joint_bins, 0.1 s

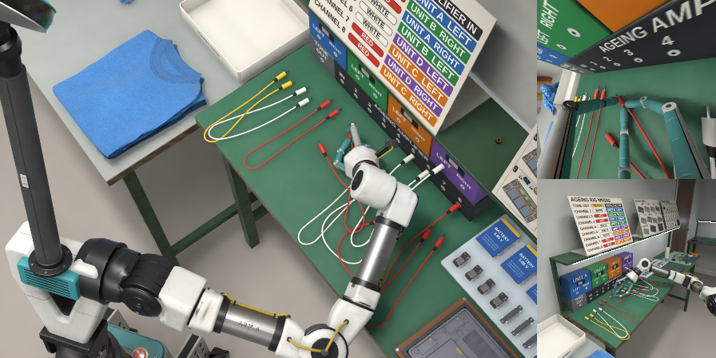R joints 3 75 36 93 -76 66 -36, 653 -489 10, 68 36 -64, -57 -30 -77, 12, tips 0 -23 200, 7 -1 197, -7 -1 197. Torso joints 120. Base. Camera -341 -785 1829, 41 22 -89, 33 -94 -9

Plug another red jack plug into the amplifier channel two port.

128 128 128 128 128 128 128 25 128 128 128 129 129 129 127 130 129 128 128 128 128
